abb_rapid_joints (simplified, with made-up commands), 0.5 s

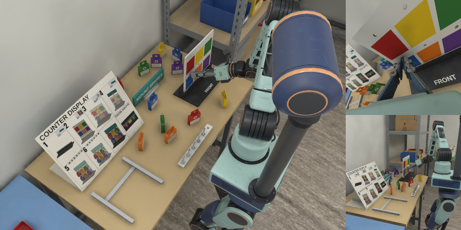R joints 73 43 7 126 95 56 -143, 420 -289 964, 87 17 -47, -2 -92 -38, 6. Torso joints 416. Base. Camera -75 672 2018, 34 -52 -79, -84 -55 0
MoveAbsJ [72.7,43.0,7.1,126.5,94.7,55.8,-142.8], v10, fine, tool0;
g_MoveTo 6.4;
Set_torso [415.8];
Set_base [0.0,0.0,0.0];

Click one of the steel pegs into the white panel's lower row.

MoveAbsJ [73.0,42.4,6.8,127.8,95.9,55.9,-146.4], v20, fine, tool0;
g_MoveTo 0.0;
Set_base [0.0,0.1,0.0];
